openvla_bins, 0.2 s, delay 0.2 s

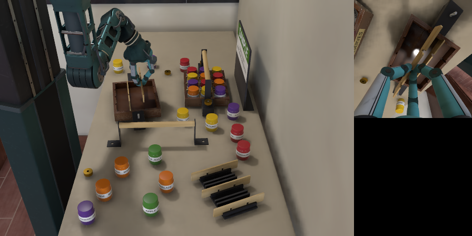R -133 -132 1368, 1 82 58, -99 10 -12, 0, tips 0 -11 153, 5 3 152, -5 3 151. Base. Camera 1632, -1 -81 -59

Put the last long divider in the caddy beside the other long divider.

128 131 130 128 128 128 71 128 128 128 128 128 128 128 128 128 128 128 128
